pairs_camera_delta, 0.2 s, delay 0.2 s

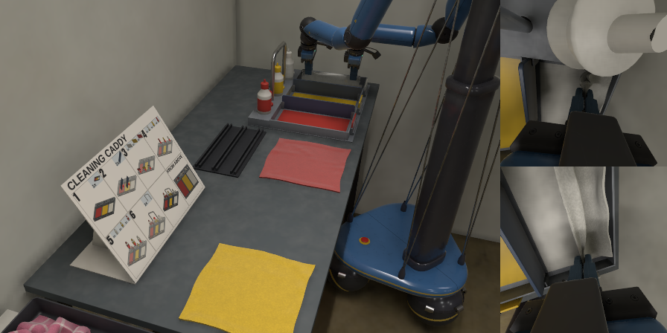R 448 -390 2041, 8 67 74, 30 -73 62, 7. L 260 -425 2093, 9 67 74, 30 -73 62, 7. Base. Camera 1708, 0 -83 -56

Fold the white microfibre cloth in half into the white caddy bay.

R: position x=-9 y=+31 z=-10 rotation rx=-0.1 ry=+0.1 rz=+0.2 grip=-2 | L: position x=-8 y=+30 z=-9 rotation rx=+0.0 ry=+0.1 rz=+0.2 grip=-3 | base forward=+0 left=+0 turn_left=+0.0
